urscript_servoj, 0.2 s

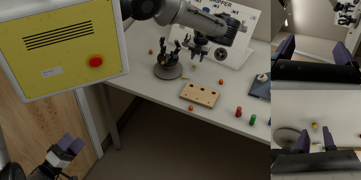R joints 1 54 -25 64 68 -54 32, 343 -590 68, 7 6 -100, -69 -72 -9, 34. L joints -57 1 -4 92 123 -91 105, -28 69 208, 38 -84 37, 37 -23 -90, 94. Torso joints 602. Base. Camera -683 -27 1100, 66 -15 -73, -31 -95 -9
servoj([0.0256, 0.9435, -0.4364, 1.1124, 1.1809, -0.9372, 0.5523]) # right
rq_move(164) # right
servoj([-0.9877, 0.0178, -0.0737, 1.6005, 2.1432, -1.5929, 1.8388]) # left
rq_move(0) # left
set_torso([0.602])
set_base([0.000, 0.000, 0.0000])

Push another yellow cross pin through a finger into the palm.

servoj([0.1412, 0.8819, -0.5017, 1.0063, 1.0771, -0.9938, 0.5772]) # right
servoj([-0.9879, 0.0172, -0.0749, 1.5978, 2.1424, -1.5943, 1.8367]) # left
set_base([0.000, 0.000, 0.0001])
